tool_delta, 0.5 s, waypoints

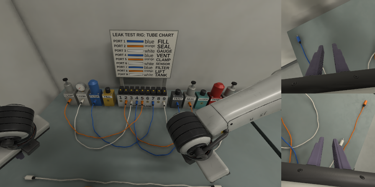R 221 410 172, 52 84 16, 29 0 -96, 24. L -395 409 202, -53 83 19, 37 2 93, 24. Base. Head 0 38. Camera 514, 0 62 79, 100 0 0

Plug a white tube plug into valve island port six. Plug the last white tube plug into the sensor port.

R506553528481500529500 L472459512517497470500 B500500500 E501500
